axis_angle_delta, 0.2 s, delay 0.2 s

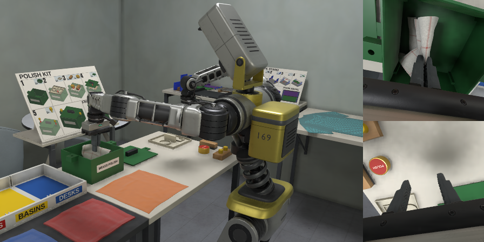R 393 -173 148, 0 1 -100, 0 100 1, 50. L 613 170 96, 5 0 -100, -1 100 0, 3. Base. Camera -426 1092 610, 54 -80 -27, -82 -57 4

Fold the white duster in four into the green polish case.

right position: 0.0 0.0 0.0
left position: 0.0 1.8 -2.0; rotation: -0.48 0.05 -0.88 0.1; gripper: 0.0
